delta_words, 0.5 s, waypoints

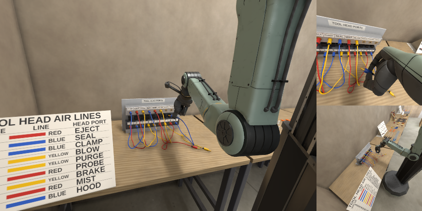R 108 319 726, -26 96 -5, 29 13 95, 1, tips 23 41 128, 24 68 130, 8 54 76, -13 52 67. Base. Camera 491, 2 32 95, 100 -6 0

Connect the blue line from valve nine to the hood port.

R left 8 up 39 away 90 tipnear 4 cw 34 tipright 1 close 1t501505498i500494498m500500500r500500500 B500500500
